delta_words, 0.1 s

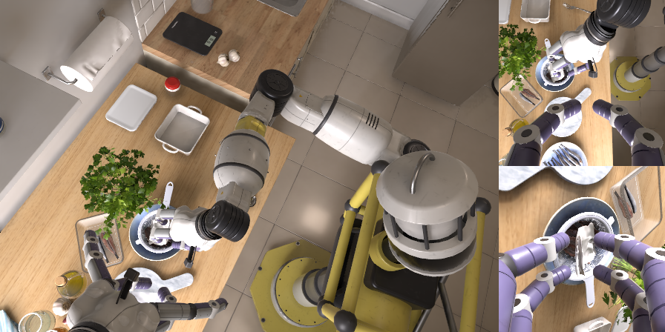R -123 1181 257, -50 86 9, -85 -51 16, 36, tips 30 -31 234, 29 31 235, -29 31 234, -29 -31 234. L -118 857 85, 25 82 52, 90 0 -43, 202, tips 29 158 208, 29 -164 206, -29 -13 234, -29 31 234. Camera 1295, 10 91 39, 99 -11 0

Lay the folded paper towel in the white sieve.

R right 21 up 11 near 4 tipaway 1 tipleft 2t500499500i500500499m500500500r500499500 L right 0 tipaway 0m500499500r500501501
